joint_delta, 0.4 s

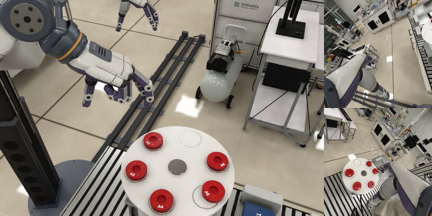R joints 57 106 -29 112 101 -77 15, 400 -483 1362, 0 0 -100, 100 0 0, 96, tips 15 -12 123, 24 105 124, 6 106 125, -10 40 66, -21 39 60. L joints 111 13 -88 113 -105 94 -80, 448 -55 1289, 0 0 -100, -100 0 0, 96, tips 15 12 123, 21 -106 124, 4 -106 125, -13 -107 122, -28 -104 102. Torso joints 867. Base. Camera 450 -915 1746, 7 72 -69, 100 -9 0

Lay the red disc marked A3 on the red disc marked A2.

R501502497499501502498500t500500500i500500500m499500500r500500501l500500501 L500498500498500500500500 B501501499
